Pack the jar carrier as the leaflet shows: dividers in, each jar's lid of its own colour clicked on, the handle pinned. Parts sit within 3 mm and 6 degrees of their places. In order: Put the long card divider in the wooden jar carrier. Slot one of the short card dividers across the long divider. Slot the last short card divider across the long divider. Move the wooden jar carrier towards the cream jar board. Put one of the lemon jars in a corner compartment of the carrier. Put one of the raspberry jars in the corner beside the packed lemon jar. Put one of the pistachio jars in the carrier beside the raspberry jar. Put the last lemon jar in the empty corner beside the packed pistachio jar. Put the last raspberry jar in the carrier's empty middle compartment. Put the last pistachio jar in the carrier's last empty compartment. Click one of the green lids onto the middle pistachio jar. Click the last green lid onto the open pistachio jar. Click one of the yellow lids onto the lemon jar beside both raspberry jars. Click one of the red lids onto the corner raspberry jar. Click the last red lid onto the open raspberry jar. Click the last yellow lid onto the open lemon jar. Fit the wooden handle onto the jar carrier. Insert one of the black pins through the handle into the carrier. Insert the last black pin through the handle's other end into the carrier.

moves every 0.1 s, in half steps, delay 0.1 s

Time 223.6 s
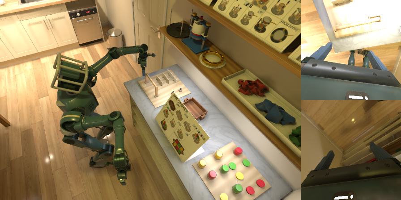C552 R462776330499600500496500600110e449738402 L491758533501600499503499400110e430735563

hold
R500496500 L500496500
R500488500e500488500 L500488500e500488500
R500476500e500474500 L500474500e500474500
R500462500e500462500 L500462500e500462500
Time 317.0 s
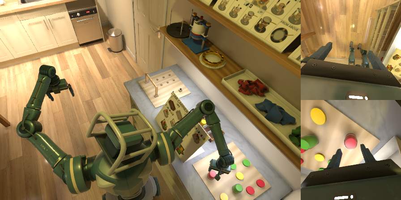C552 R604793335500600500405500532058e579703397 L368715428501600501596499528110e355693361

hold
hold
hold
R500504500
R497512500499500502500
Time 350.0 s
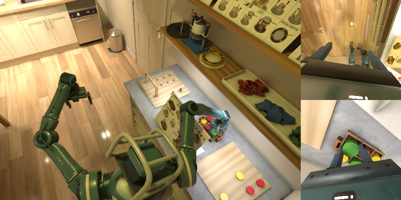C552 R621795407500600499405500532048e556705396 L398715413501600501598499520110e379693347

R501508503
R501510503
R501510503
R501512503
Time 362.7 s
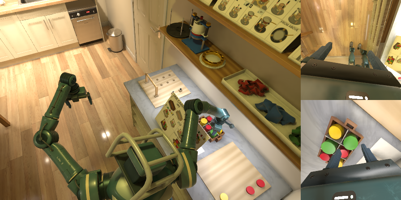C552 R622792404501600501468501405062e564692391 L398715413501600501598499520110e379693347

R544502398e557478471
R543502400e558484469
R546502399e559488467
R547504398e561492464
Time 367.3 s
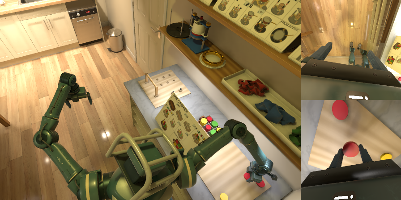C552 R656795334501600500468500405048e603692364 L398715413501600501598499520110e379693347

R468494604
R467498606
R465498607
R465496607
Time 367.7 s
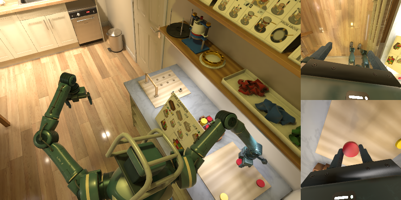C552 R649794356500600499468500405048e592690374 L398715413501600501598499520110e379693347

R465496607
R465498610
R465500610
R466500608
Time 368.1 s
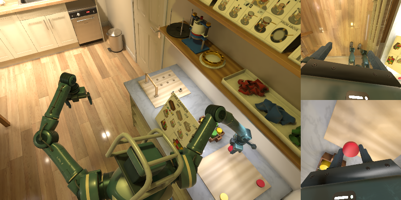C552 R641793378500600499468500405048e581691383 L398715413501600501598499520110e379693347

R467500606
R467502606
R466504608
R466504608
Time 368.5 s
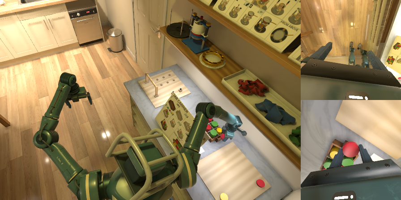C552 R634794401500600499468499405048e572697390 L398715413501600501598499520110e379693347

R466502608
R466500608
R467498606
R471502597
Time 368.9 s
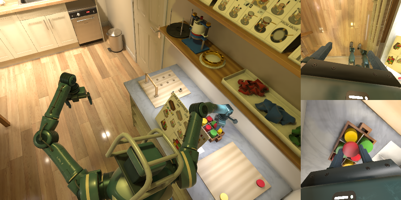C552 R628794421500600499468499405048e568704393 L398715413501600501598499520110e379693347

R472508583
R482510554
R490510529
hold
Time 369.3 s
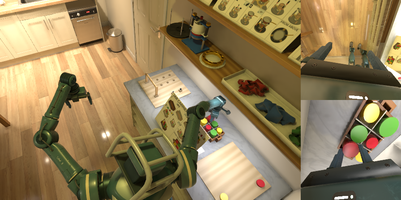C552 R622795439500600499468499405048e568714394 L398715413501600501598499520110e379693347

hold
hold
R499502502
R499504502501500498500
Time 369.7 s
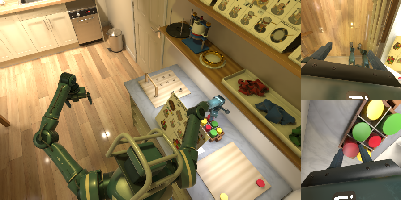C552 R622796439500600500468500405048e568714394 L398715413501600501598499520110e379693347

R499508502
R499510502
R499512502
R501510503
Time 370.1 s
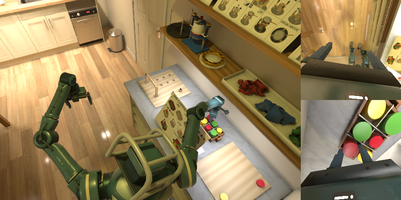C552 R622798440501600500468500405048e568715395 L398715413501600501598499520110e379693347

R502510501
R500512500
R500510500
R500504500
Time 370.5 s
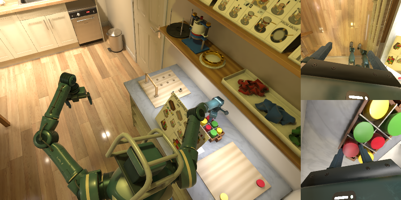C552 R622800440501600500468500405048e568717395 L398715413501600501598499520110e379692347

R499500502
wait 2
R500500500
hold
R500500500500500500515
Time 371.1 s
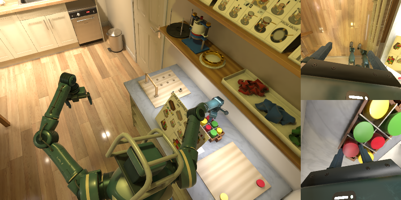C552 R622800440501600500468500405048e568716395 L398715413501600501598499520110e379693347

R500500500500500500508
hold
hold
hold
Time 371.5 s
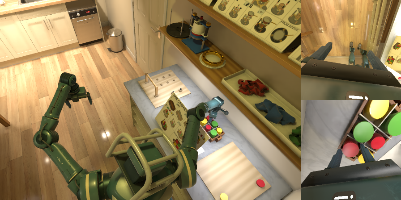C552 R622800440501600500468500405056e568716395 L398715413501600501598499520110e379693347

hold
R501490498
R503478495500500500506
R507470476e497460498
R514470453
R525480426
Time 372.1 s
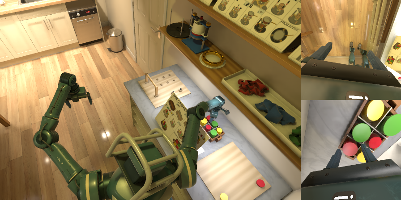C552 R623795436501600500468501405062e567709394 L398715413501600501598499520110e379693347

R533490405
R537496394
R537496394
R537496394
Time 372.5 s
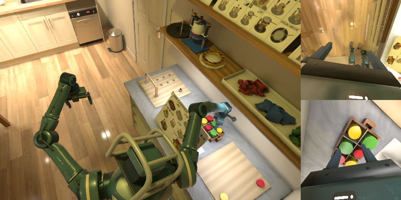C552 R630793417501600500468501405062e569699391 L398715413501600501598499520110e379693347

R537496394
R538496397
R541498399e547474467
R547500400
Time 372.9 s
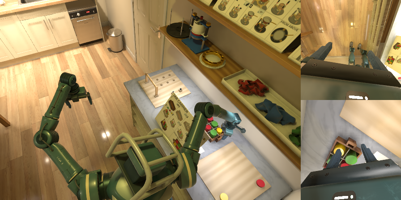C552 R638792395501600500468501405062e578693385 L398715413501600501598499520110e379693347

R552504401
R553504399
R554502397
R554502397
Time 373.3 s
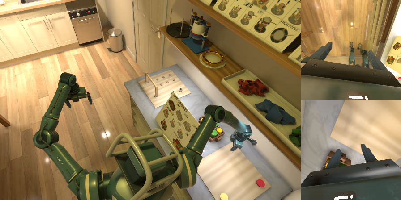C552 R648792374501600500468500405062e590692377 L398715413501600501598499520110e379693347

R556504401
R560512407
R560522410
R564526412
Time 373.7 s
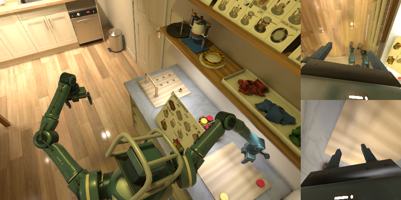C552 R660794353501600500468500405062e602697367 L398715413501600501598498520110e379693347

R566526411
R568528412
R566532411
R561532417
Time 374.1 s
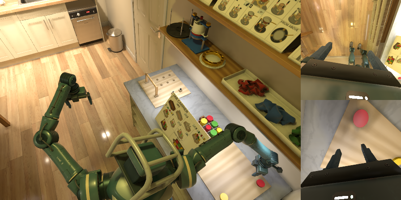C552 R674800334501600500468500405062e614709352 L398715413501600501598498520110e379693347

R550530432
R533522457
R518516478
hold
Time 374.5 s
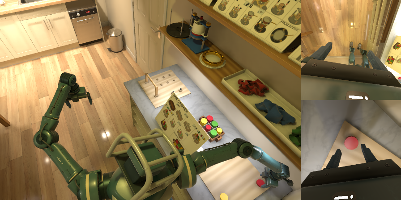C552 R683806322500600500468500405062e619718341 L398715413501600501598499520110e379693347

hold
R500500500
hold
R500502500
R500508500
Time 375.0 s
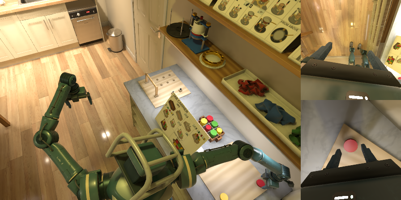C552 R684806322501600500468500405062e619718341 L398715413501600501598499520110e379693347

R499516502
R499526502
R501532503
R500528500
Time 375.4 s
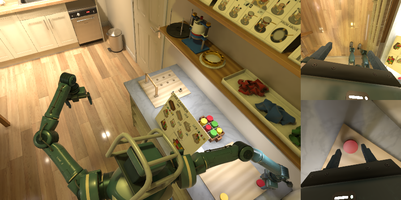C552 R684809322501600500468500405062e619719339 L398715413501600501598499520110e379693347

R500520500
R500510500
hold
hold
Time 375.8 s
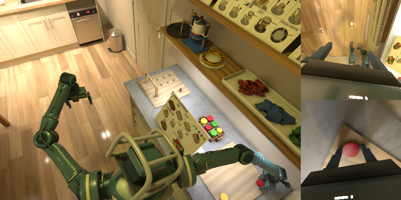C552 R684814322501600500468500405062e620722337 L398715413501600501598499520110e379693347

R500500500500500500460
R500500500500500500460
R500500500500500500460
R500500500500500500460
R500500500500500500490
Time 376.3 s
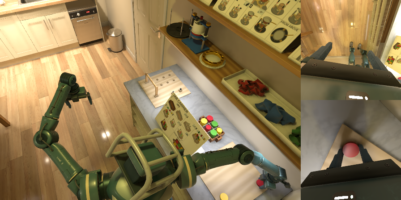C552 R684814322501600500468500405047e620722337 L398715413501600501598499520110e379693347

R500500500500500500490
R499498502500500500490
R495492504
R489482510
R473468526
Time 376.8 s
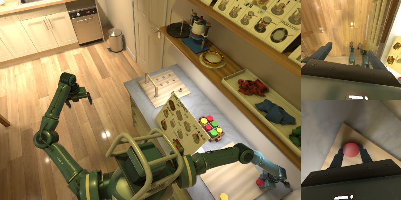C552 R683812323501600500468500405047e619719339 L398715413501600501598499520110e379693347

R456456543
R440450558
R432452567
R432454571
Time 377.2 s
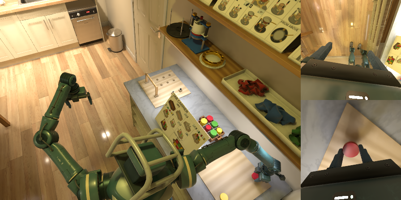C552 R671803334502600500468501405047e612705355 L398715413501600501598499520110e379693347

R430454575
R428458574
R425464576
R429476581
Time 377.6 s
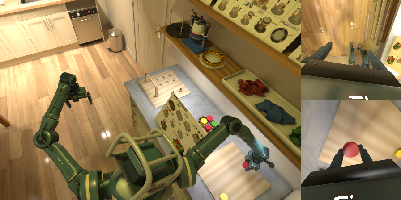C552 R656794350502600500468501405047e599692368 L398715413501600501598499520110e379693347

R433488586
R435496587
R434498589
R435500590
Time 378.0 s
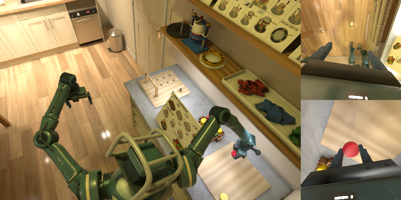C552 R642792368501600500468500405047e586687378 L398715413501600501598499520110e379693347

R439500592
R442500594
R446502596
R451502599e448512529
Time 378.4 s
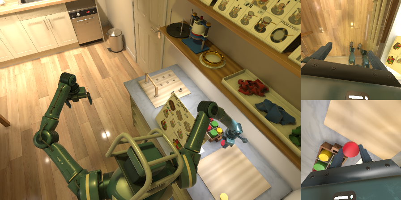C552 R630792387501600500468500405047e572688386 L398715413501600501598499520110e379693347

R453502600e451518527
R454502601e452522525
R456504597
R463506590
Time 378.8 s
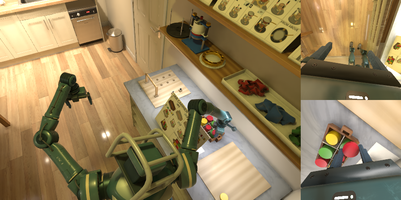C552 R620793408501600500468500405047e562693391 L398715413501600501598499520110e379693347

R470510575
R482512550
R491510527
R497506510
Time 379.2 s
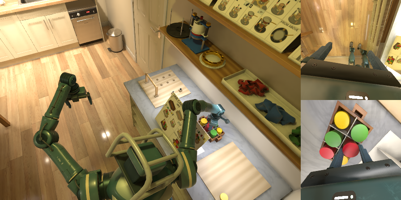C552 R616795420501600500468500405047e558698394 L398715413501600501598499520110e379693347

R499502502
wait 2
R500502500
R502506501
R502508501
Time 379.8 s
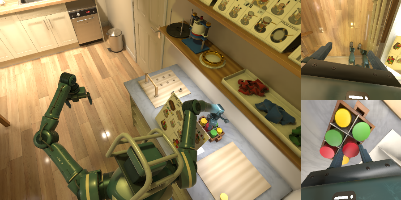C552 R615796420501600500468500405047e558699394 L398715413501600501598499520110e379693347

R499510502
R499510502
R500512500
R500512500
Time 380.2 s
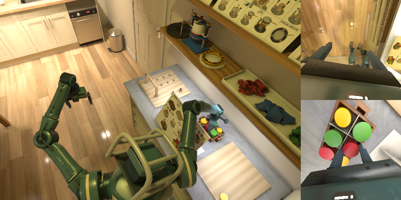C552 R615798421501600500468500405047e559700395 L398715413501600501598499520110e379693347

R500512500
R501512498
R501506498
R501500498
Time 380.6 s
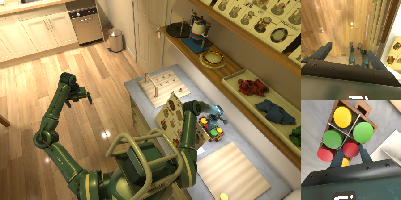C552 R616800421501600500468501405047e559701395 L398715413501600501598499520110e379693347

hold
hold
hold
R500498500500500500514
R500498500500500500509
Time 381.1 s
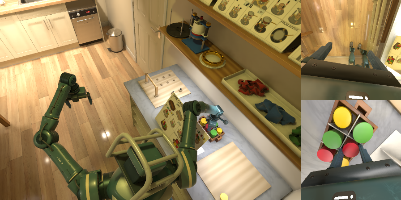C552 R616800420501600500468500405047e559701395 L398715413501600501598499520110e379693347

hold
hold
hold
hold
R498490499
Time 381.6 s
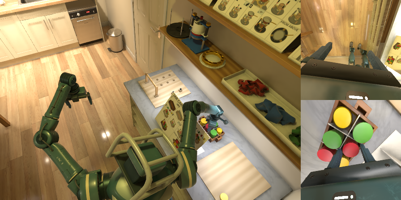C552 R616800420501600500468500405056e559701395 L398715413501600501598499520110e379693347

R499480495500500500506
R503472476
R510472452
R515480423
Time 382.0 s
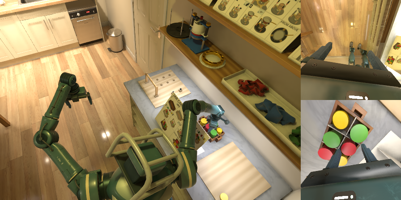C552 R616794415501600500468501405062e559696393 L398715413501600501598499520110e379693347

R518492404e528454477
R521496394
R523496390
R518498387
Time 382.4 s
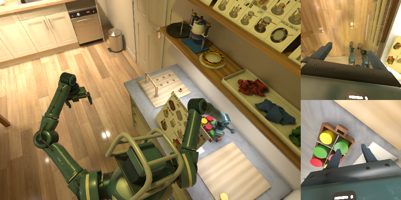C552 R621793394501600500468501405062e565686388 L398715413501600501598499520110e379692347

R512498389
R510500389
R507500390
R506502392
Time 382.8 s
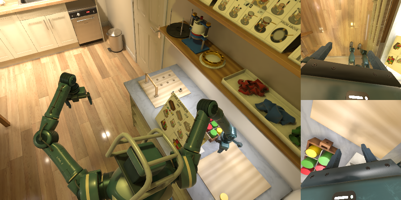C552 R623793371501600501468501405062e575680380 L398715413501600501598499520110e379693347

R503500393
R501500392
R498502390e553482438
R497510391e558488434
